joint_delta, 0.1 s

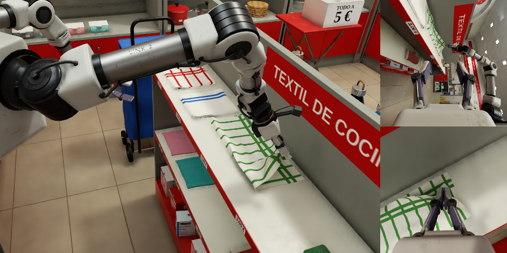R joints 125 51 91 69 39 121, 517 -682 1002, 18 -53 -83, -95 -32 0, 1. L joints 93 -12 75 106 -83 99, 584 -75 1010, 9 -99 -5, -13 -6 99, 60. Torso joints 811. Camera -372 -755 1686, 74 33 -59, 43 -90 3

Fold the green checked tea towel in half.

R465484470511487522499 L500500498500500501500
